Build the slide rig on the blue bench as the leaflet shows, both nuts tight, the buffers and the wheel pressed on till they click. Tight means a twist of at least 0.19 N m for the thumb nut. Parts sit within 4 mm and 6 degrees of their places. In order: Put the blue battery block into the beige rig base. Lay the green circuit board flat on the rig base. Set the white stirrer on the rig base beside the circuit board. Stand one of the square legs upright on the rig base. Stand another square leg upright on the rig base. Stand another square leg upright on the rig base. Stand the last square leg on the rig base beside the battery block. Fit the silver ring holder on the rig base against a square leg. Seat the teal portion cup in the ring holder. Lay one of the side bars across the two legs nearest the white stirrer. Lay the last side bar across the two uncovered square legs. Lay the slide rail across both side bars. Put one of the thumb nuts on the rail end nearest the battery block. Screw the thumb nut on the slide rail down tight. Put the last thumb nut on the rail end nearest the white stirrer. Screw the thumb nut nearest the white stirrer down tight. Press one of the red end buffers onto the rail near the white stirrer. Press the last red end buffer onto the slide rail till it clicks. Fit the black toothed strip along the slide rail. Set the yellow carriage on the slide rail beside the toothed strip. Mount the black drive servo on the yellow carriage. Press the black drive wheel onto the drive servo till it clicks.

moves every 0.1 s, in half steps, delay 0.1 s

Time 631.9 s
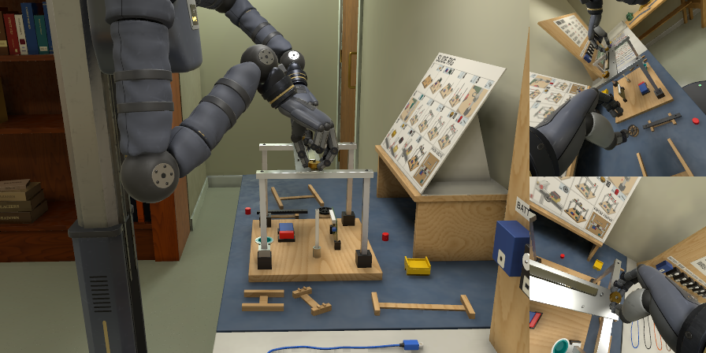C518 R522570499500600500597500476014t513532623i524561625m505562625r490543556l478542551e450561453 L520578594502599486485514598033t515477624i523430625m506429625r490460566l478461559e469486663

R501500499500502500500
R501500499500508500500
R501502499500516500500
R500502500500516500500
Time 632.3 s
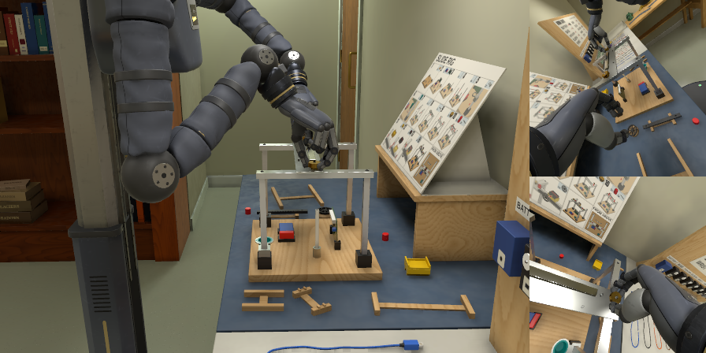C518 R522570499500600500596500472014t514532624i524561625m505562625r490543556l478542551e450561455 L520578594502599486485514598033t515477624i523430625m506429625r490460566l478461559e469486663

R500500500500514500500
hold
hold
hold
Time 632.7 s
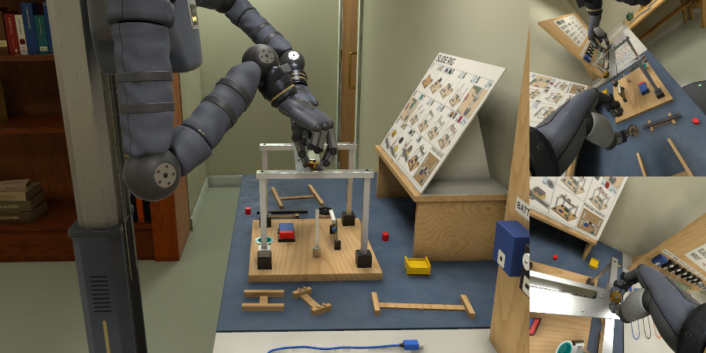C518 R522570499500600500594500465014t514532624i524561625m505562625r490543556l478542551e450561457 L520578594502599486485514598033t515477624i523430625m506429625r490460566l478461559e469486663

hold
hold
R501502499
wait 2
R500502497500510500500t510531486i496483493e506500506
R500502500500516500500
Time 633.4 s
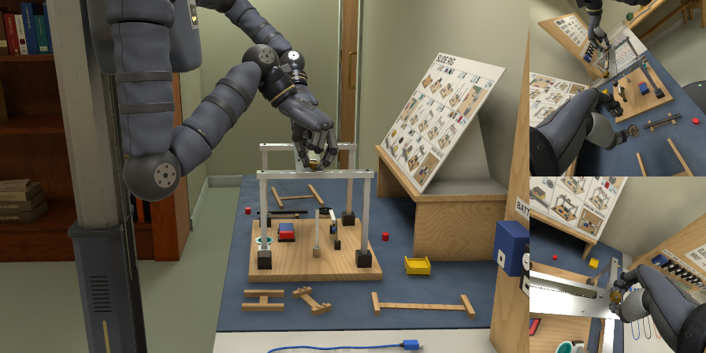C518 R522570499500600500593500463014t514532624i524561625m505562625r490543556l478542551e450561457 L520578594502599486485514598033t515477624i523430625m506429625r490460566l478461559e469486663

R500502500501516501500
R500500500501514501500
R500500497499510501500
hold
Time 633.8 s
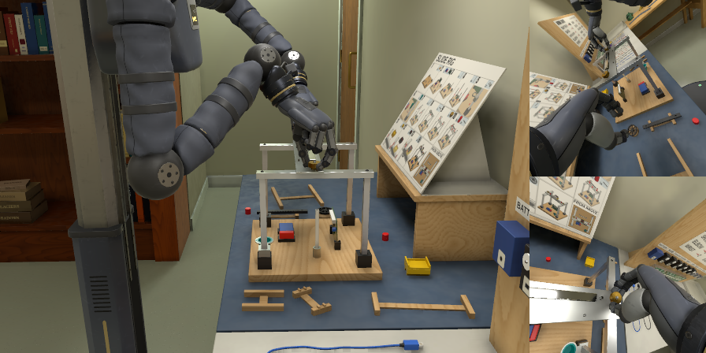C518 R522570499500600500589500455015t514532624i523561625m505562625r490543556l478542551e451562461 L520578594502599486485514598033t515477624i523430625m506429625r490460566l478461559e469486663

hold
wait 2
R500500500500508500500
R500500500500516500500
R501500499500518500500
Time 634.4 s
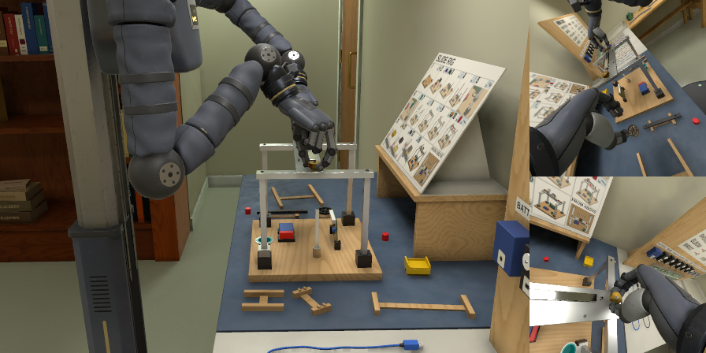C518 R522570499500600500587500452015t514532624i523561625m505562625r490543556l478542551e451562463 L520578594502599486485514598033t515477624i523430625m506429625r490460566l478461559e469486663

R501502499500514500500
R500502497500508500500
hold
hold
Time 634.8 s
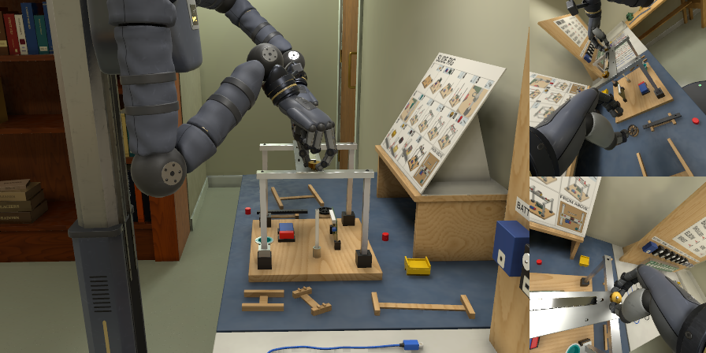C518 R522570499500600500584500445015t514532624i523561625m505562625r490543556l478542551e451562464 L520578594502599486485514598033t515477624i523430625m506429625r490460566l478461559e469486663

hold
R499500499500510500500
R499500499500516500500
R501500499500516500500
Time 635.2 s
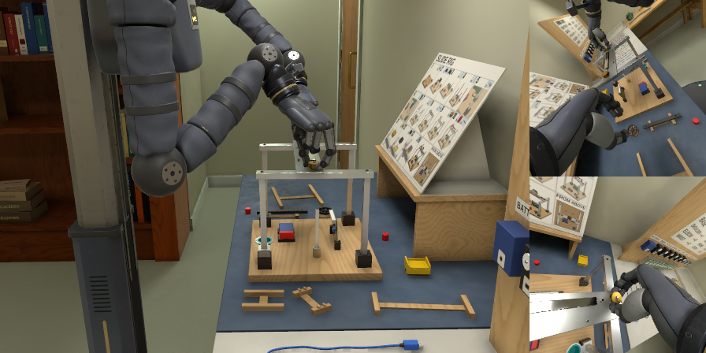C518 R522570499500600500581500441015t513532624i523561625m505562625r490543556l478542551e451563466 L520578594502599486485514598033t515477624i523430625m506429625r490460566l478461559e469486663

R501502499500514500500
R500502497
Rt513532486
hold
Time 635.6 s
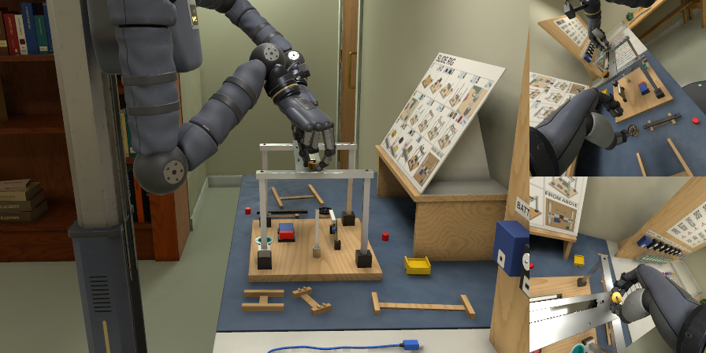C518 R522570499500600500577500437015t513532624i523561625m505562625r490543556l478542551e451563468 L520578594502599486485514598033t515477624i523430625m506429625r490460566l478461559e469486663

hold
Rt507517495i499492497m501492497
Rt499500500i500499500m500499500
Rt500499500i500502500m500501500
Rt500498499i499503500m499503500
Rt501498500i499504500m499504500
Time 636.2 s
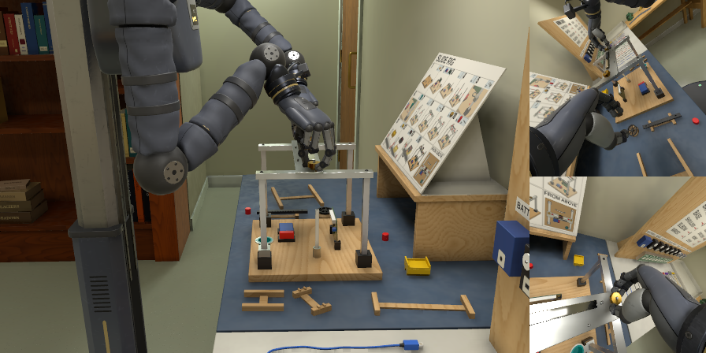C518 R522570499500600500577500436019t512529624i523563625m505563626r490543556l478542551e451563468 L520578594502599486485514598033t515477624i523430625m506429625r490460566l478461559e469486663

Rt501495500i500505500m500505500r500499502l500499501
Rt502495500i501506500m501505500r500497503l501497503
Ri501502500m501505500r500498506l500498505
Rt502497501m502503500r500499504l500499503
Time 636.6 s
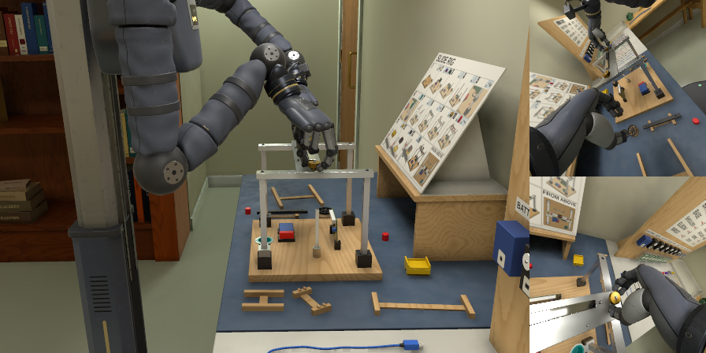C518 R522570499500600500577500436029t514525624i523569625m505569625r490540558l479539553e451563468 L520578594502599486485514598033t515477624i523430625m506429625r490460566l478461559e469486663

Rt501499501m501501500r500500507l500500506
R500500500t501505499m500497499r500500504l501500504
Rt501512498i499497500m500494499r500501500l501501500
Rt501516496i499495499m500492498r500500497
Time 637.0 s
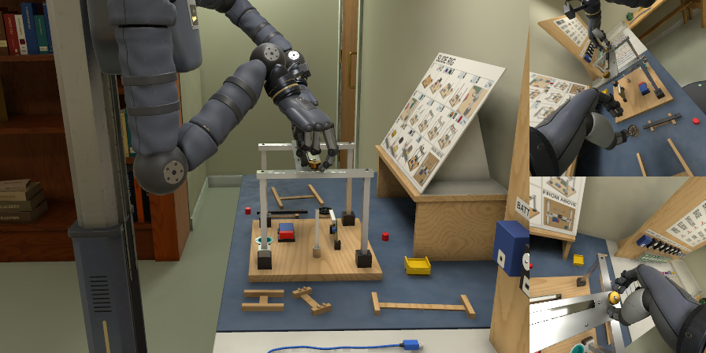C518 R522570499500600500577500436027t515526624i524568625m506569625r490540565l479539559e451563468 L520578594502599486485514598033t515477624i523430625m506429625r490460566l478461559e469486663

Rt501511497i499495499r500500497l501500497
R500496500t500491502i501502501m500504501r500500502l500500502
R500492500t500489502i501503501m500505502r500500502l500499502
R500484500t500489502i501504501m500506502r500500502
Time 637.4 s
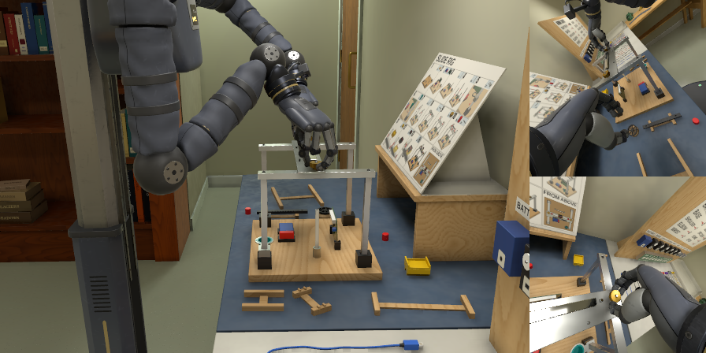C518 R522570499500600500577500436024t515528624i524568625m506567625r490540564l479539558e452563469 L520578594502599486485514598033t515477624i523430625m506429625r490460566l478461559e469486663

R500476500t500497500i500501500m500502500r500500502l500500501e499500524
R500474500t500501500l500500501e493500535
R500478500e493500533
R500484500e496500524
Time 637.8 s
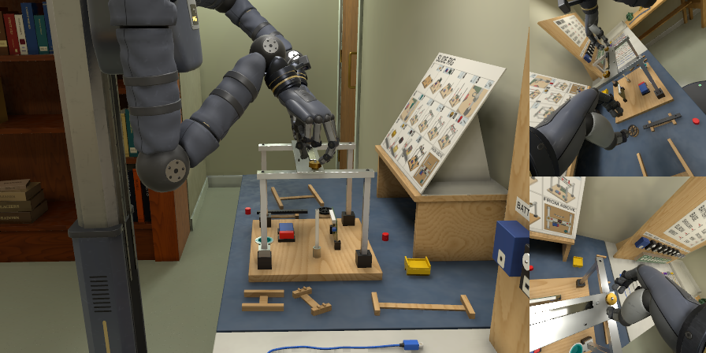C518 R522566499500600500577500436032t515522624i524570626m506570625r490540566l479539559e451563473 L520578594502599486485514598033t515477624i523430625m506429625r490460566l478461559e469486663

R500490500e497498517
R500494497e499500510
Re500500503
hold
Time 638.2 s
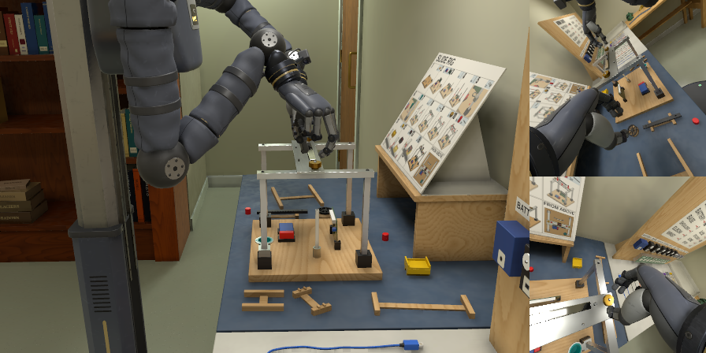C518 R522563499500600500577500436031t515523625i524570626m506570625r490540566l479539559e451563477 L520578594502599486485514598033t515477624i523430625m506429625r490460566l478461559e469486663

hold
hold
R504498496500492500500i500501500
R508498491500484500500
R515498484500476500500
